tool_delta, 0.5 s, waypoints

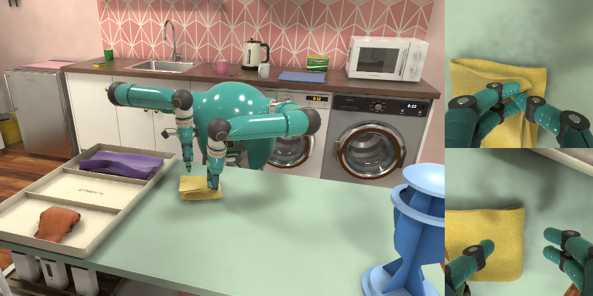R -118 530 1050, 5 100 3, -12 -2 99, 55, tips 0 -36 146, 12 36 147, -12 35 146. L -26 566 950, -8 96 25, 10 26 -96, 0, tips 0 3 142, 12 -6 145, -12 -4 144. Base. Camera 1408, 0 41 91, 100 -1 0

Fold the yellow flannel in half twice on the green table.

R500500500500500500501t500500500i500499500m500499500 L506503499501500500500t500483489i500516492m500514493 B500500500
